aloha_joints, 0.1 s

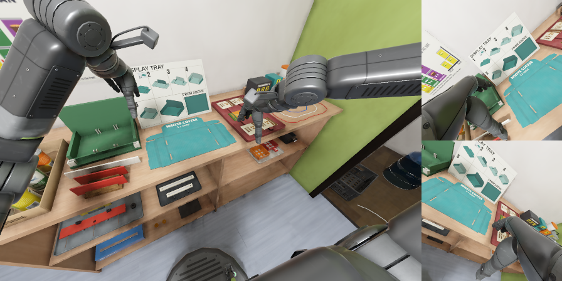R joints -6 127 18 131 87 -49 63, 402 -268 200, 0 -1 -100, 100 0 0, 96, tips 15 -12 123, 21 106 124, 4 106 125, -13 107 122, -28 104 102. L joints 90 14 -48 93 47 -115 53, 527 65 281, 1 -1 -100, -100 0 -1, 96, tips 15 12 123, 21 -106 124, 4 -106 125, -13 -107 122, -28 -104 102. Torso joints 259. Base. Head -19 41. Camera 102 -21 501, 66 -25 -70, -33 -94 3
[1.565, 0.251, -0.831, 1.630, 0.820, -2.004, 0.933, 1.00, 0.015, 0.012, 0.123, 0.021, -0.106, 0.124, 0.004, -0.106, 0.125, -0.013, -0.107, 0.122, -0.028, -0.104, 0.102, -0.102, 2.212, 0.319, 2.292, 1.522, -0.849, 1.103, 1.00, 0.015, -0.012, 0.123, 0.021, 0.106, 0.124, 0.004, 0.106, 0.125, -0.013, 0.107, 0.122, -0.028, 0.104, 0.102, 0.259, 0.000, 0.000, 0.000, -0.334, 0.720]

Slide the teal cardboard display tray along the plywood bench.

[1.568, 0.246, -0.834, 1.624, 0.818, -2.003, 0.933, 1.00, 0.015, 0.012, 0.123, 0.021, -0.106, 0.124, 0.004, -0.106, 0.125, -0.013, -0.107, 0.122, -0.028, -0.104, 0.102, -0.101, 2.205, 0.315, 2.288, 1.524, -0.848, 1.095, 1.00, 0.015, -0.012, 0.123, 0.021, 0.106, 0.124, 0.004, 0.106, 0.125, -0.013, 0.107, 0.122, -0.028, 0.104, 0.102, 0.258, 0.020, -0.039, 0.025, -0.334, 0.720]
